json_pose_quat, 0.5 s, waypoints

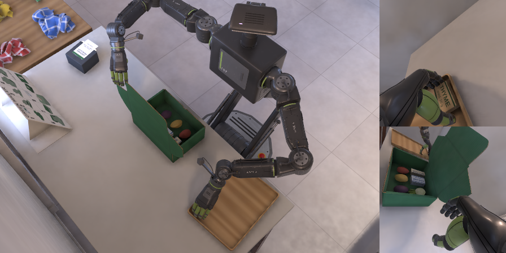R 414 -370 952, 5 6 -100, 62 78 8, 51, tips 15 14 124, 21 80 125, 4 80 125, -13 81 122, -28 82 110. L 547 275 810, 0 0 -100, -99 -12 0, 77, tips 15 -1 124, 21 -93 125, 4 -93 125, -13 -93 121, -28 -94 107. Base. Camera 1019 652 2506, -36 -35 -87, -72 70 1
{"right": {"position": [0.414, -0.370, 0.952], "rotation": [0.015, 0.331, 0.943, 0.039], "gripper": 0.051, "thumb": [0.015, 0.014, 0.124], "index": [0.021, 0.080, 0.125], "middle": [0.004, 0.080, 0.125], "ring": [-0.013, 0.081, 0.122], "little": [-0.028, 0.082, 0.110]}, "left": {"position": [0.547, 0.275, 0.810], "rotation": [0.001, -0.749, 0.663, 0.000], "gripper": 0.077, "thumb": [0.015, -0.001, 0.124], "index": [0.021, -0.093, 0.125], "middle": [0.004, -0.093, 0.125], "ring": [-0.013, -0.093, 0.121], "little": [-0.028, -0.094, 0.107]}, "base": [0.000, 0.000, 0.000]}

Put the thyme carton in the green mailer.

{"right": {"rotation": [0.016, 0.331, 0.943, 0.039], "index": [0.021, 0.079, 0.125], "middle": [0.004, 0.079, 0.125]}, "left": {"position": [0.541, 0.276, 0.806], "rotation": [0.000, -0.749, 0.663, 0.001], "little": [-0.027, -0.094, 0.107]}}
